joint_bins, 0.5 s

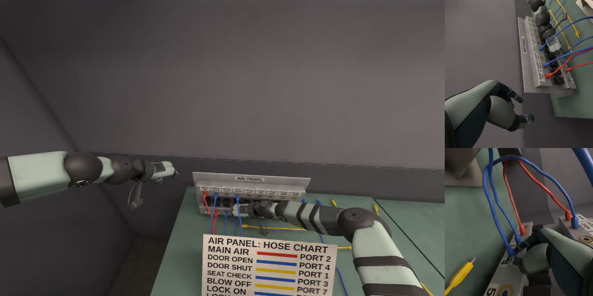R joints 86 22 49 77 -4 -11 -122, 558 -14 896, 39 16 -91, -4 99 16, 2, tips 15 29 104, 14 49 105, 6 38 53, -8 36 47. L joints 166 48 15 125 22 0 -81, 493 248 1188, 37 21 -90, -64 76 -9, 17, tips 13 -19 105, 13 -60 105, 5 -37 62, -8 -34 55. Torso joints 845. Base. Camera 139 10 1595, 81 9 -58, 11 -99 0

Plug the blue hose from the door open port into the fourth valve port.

127 127 128 124 128 126 129 1 127 128 128 128 128 128 128 128 127 128 128 128 127 128 128 127 128 128 128 55 128 128 128 128 128 128 128 128 128 128 128 128 128 128 128 128
